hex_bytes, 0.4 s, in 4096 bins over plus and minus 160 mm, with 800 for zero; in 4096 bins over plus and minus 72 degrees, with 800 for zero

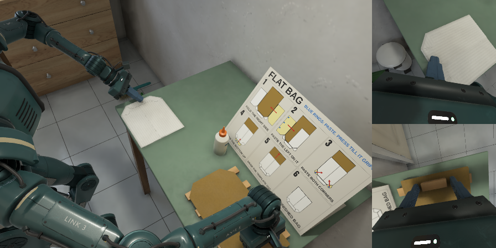R 216 802 192, 16 95 -27, -86 0 -51, 77. L -178 815 767, 70 71 -11, -16 0 -99, 0. Base. Camera 837, 1 79 62, 100 -1 0

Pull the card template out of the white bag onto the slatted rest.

8137FC7A68008008003A0800800800800800800FFF800800800
